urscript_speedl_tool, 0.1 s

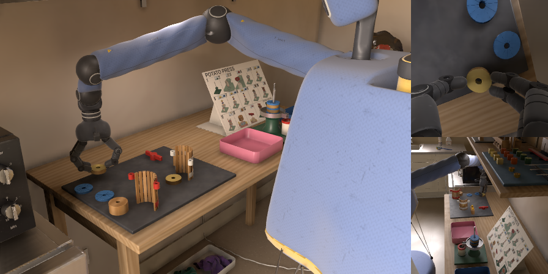R -371 597 1206, 0 100 0, -94 0 -35, 43, tips 0 -35 159, 15 30 160, -15 30 160. Base. Camera 645, 0 37 93, 100 0 0

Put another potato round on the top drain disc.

speedl(in_tool([-0.002, 0.001, -0.005, 0.00, 0.00, 0.00]), a=5)
rq_move(208)
set_thumb([0.000, 0.000, 0.000])
set_index([0.000, 0.000, 0.000])
set_middle([0.000, 0.000, 0.000])
set_base([0.000, 0.000, 0.00])
